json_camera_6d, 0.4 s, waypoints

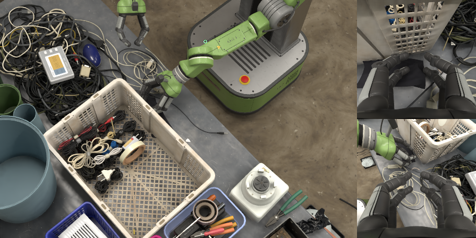R -155 -259 1926, 1 97 26, -97 8 -25, 16, tips 18 -16 146, 18 16 147, -18 16 147, -18 -17 147. L -112 -52 1953, -74 58 34, -47 -81 36, 31, tips 18 24 147, 18 -23 146, -18 -24 147, -18 24 146. Camera 1795, 1 -41 -91
{"right": {"position": [-0.155, -0.259, 1.926], "rotation": [0.260, 0.246, -0.934, -0.965, 0.079, -0.248], "gripper": 0.016, "thumb": [0.018, -0.016, 0.146], "index": [0.018, 0.016, 0.147], "middle": [-0.018, 0.016, 0.147], "ring": [-0.018, -0.017, 0.147]}, "left": {"position": [-0.112, -0.052, 1.953], "rotation": [-0.486, -0.103, -0.868, -0.471, -0.805, 0.359], "gripper": 0.031, "thumb": [0.018, 0.024, 0.147], "index": [0.018, -0.023, 0.146], "middle": [-0.018, -0.024, 0.147], "ring": [-0.018, 0.024, 0.146]}}

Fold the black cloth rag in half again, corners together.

{"right": {"position": [-0.155, -0.260, 1.926], "rotation": [0.260, 0.246, -0.934, -0.965, 0.079, -0.248], "gripper": 0.016, "thumb": [0.018, -0.016, 0.147], "index": [0.018, 0.016, 0.147], "middle": [-0.018, 0.016, 0.147], "ring": [-0.018, -0.016, 0.147]}, "left": {"position": [-0.112, -0.050, 1.958], "rotation": [-0.485, -0.104, -0.868, -0.472, -0.805, 0.359], "gripper": 0.031, "thumb": [0.018, 0.024, 0.147], "index": [0.018, -0.023, 0.146], "middle": [-0.018, -0.024, 0.147], "ring": [-0.018, 0.024, 0.146]}}
